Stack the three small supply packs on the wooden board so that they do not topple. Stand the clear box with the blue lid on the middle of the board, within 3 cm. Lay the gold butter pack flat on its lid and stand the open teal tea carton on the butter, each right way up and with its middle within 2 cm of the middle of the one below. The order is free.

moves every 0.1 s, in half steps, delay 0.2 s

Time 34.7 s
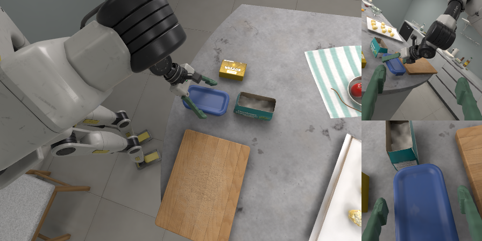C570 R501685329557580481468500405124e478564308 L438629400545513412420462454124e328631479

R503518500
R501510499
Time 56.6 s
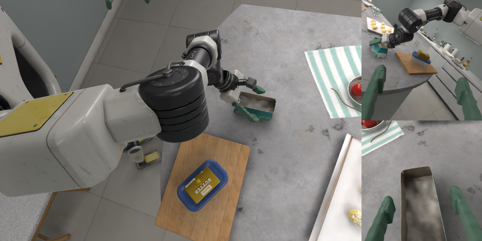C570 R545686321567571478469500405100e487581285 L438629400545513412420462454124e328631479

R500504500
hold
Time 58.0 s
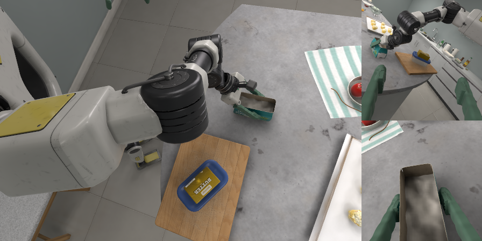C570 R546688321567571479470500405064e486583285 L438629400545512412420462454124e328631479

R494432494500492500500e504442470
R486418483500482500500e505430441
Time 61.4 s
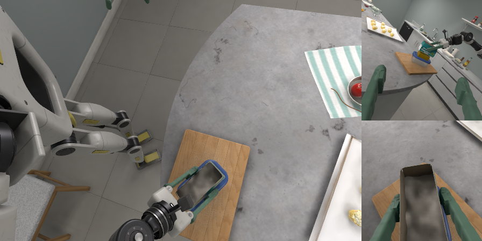C570 R495655255553571546566500425064e396601174 L438629400545513412420462454124e329632479

R500510500
R499512499
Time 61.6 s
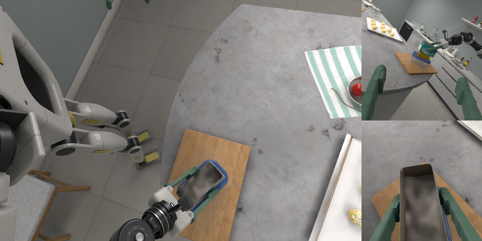C570 R495656256553571546566500425064e396601174 L438629400545513412420462454124e329632479

R499512499
R500500500500500500500
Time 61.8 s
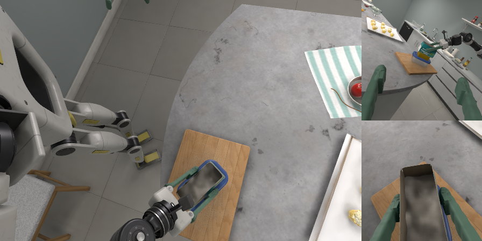C570 R495657256553571546566500425064e395601174 L438629400545512412420462454124e329632479

hold
hold
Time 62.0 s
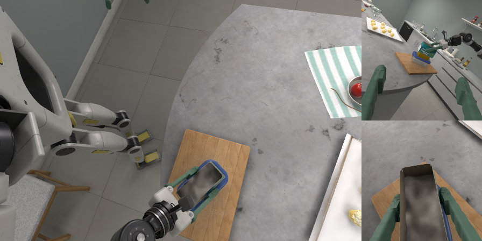C570 R494657256553571546566500425064e395601174 L438629400545512412420462454124e329632479

hold
hold
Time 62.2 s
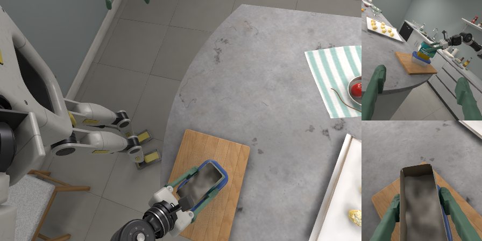C570 R495657256553571547566500425064e395601174 L438629400545512412420462454124e329632479

hold
R500500500500500500531
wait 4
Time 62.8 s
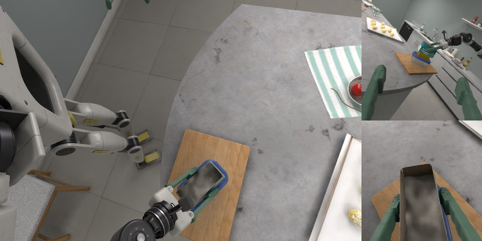C570 R495657256553571547566500425064e395601174 L438629400545512412420462454124e329632479

hold
hold
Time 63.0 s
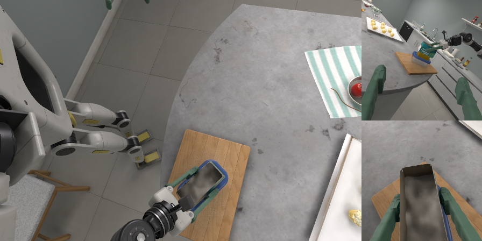C570 R495657256553571547566500425067e395601174 L438629400545512412420462454124e329632479

hold
hold
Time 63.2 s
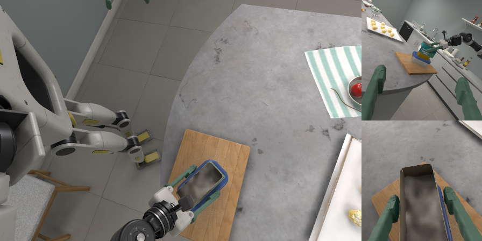C570 R495657256553571546566500425093e395601174 L438629400545512412420462454124e329632479

hold
R499498499
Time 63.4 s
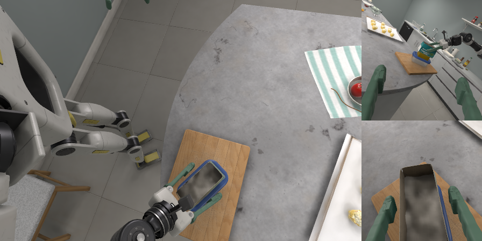C570 R495657256553571546566500425095e395601174 L438629400545512412420462454124e329632479

R491488492
R483474486
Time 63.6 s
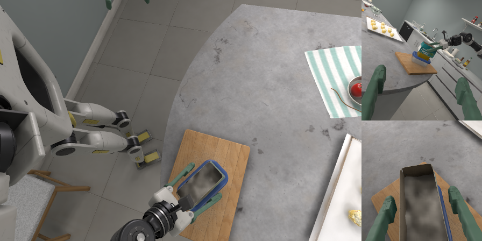C570 R494656256553571546566500425095e395601174 L438629400545512412420462454124e329632479

R471454478
R463440469e455494501
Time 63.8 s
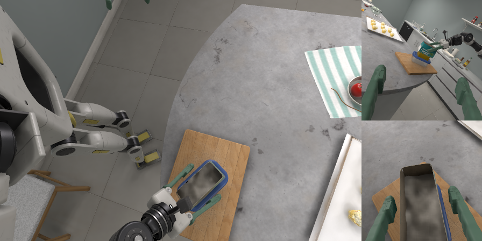C570 R493655254553571546566500425095e394601174 L438629400545512412420462454124e329632479

R460434464e451498502
R460436464
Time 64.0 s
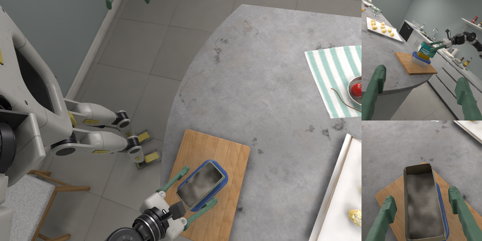C570 R489647251553571546566500425095e387600174 L438629400545512412420462454124e329632479

R464442468
R471452475499500501500
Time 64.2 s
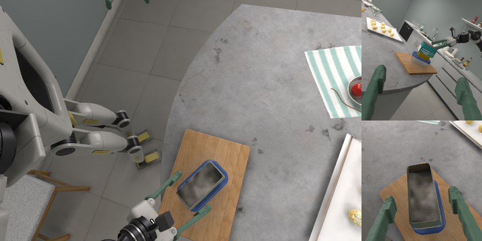C570 R486642248553571546566500425095e384600174 L438629400545512412420462454124e329632479

R478464482
R486476489
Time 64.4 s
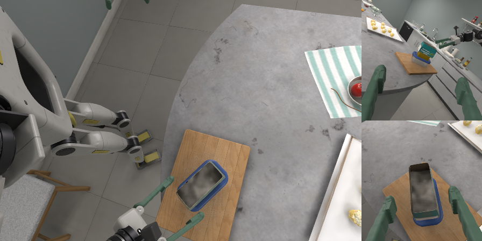C570 R481635244553571546566499425095e378597174 L438629400545512412420462454124e329632479

R493488493e493504502
hold
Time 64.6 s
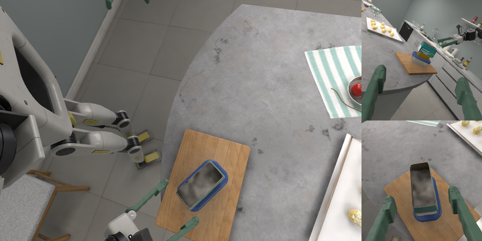C570 R479632243553571546566499425095e376596174 L438629400545512412420462454124e329632479

hold
hold
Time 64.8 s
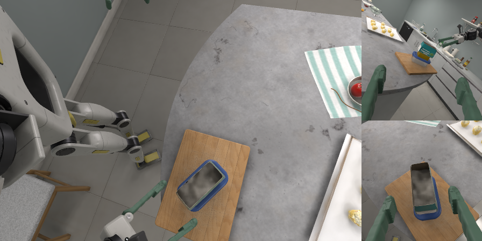C570 R479632242553571546566499425095e376597174 L438629400545512412420462454124e329632479

hold
hold
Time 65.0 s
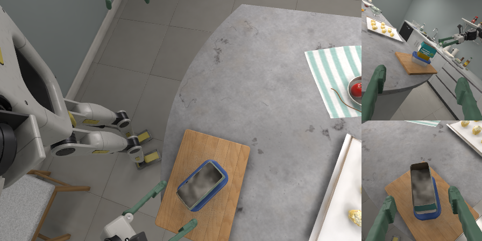C570 R479632242553571546566500425095e376597174 L438629400545512412420462454124e329632479

hold
hold
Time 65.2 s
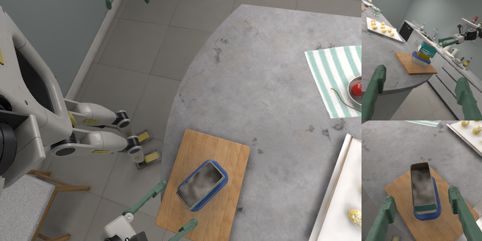C570 R479632242553571546566500425095e376597174 L438629400545512412420462454124e329632479

hold
hold
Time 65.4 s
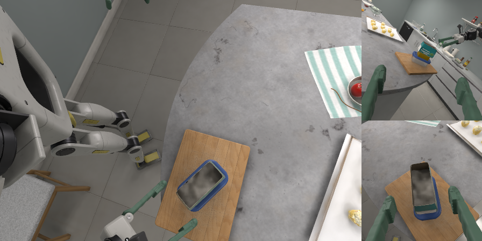C570 R479632242553571546566500425095e376597174 L438629400545512412420462454124e329632479

hold
hold
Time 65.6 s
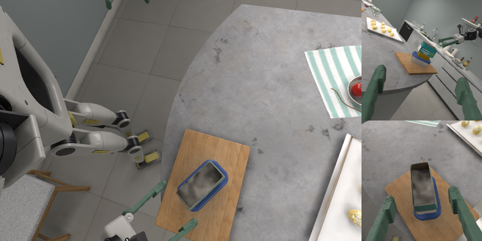C570 R479632242553571546566500425095e376597174 L438629400545512412420462454124e329632479

done
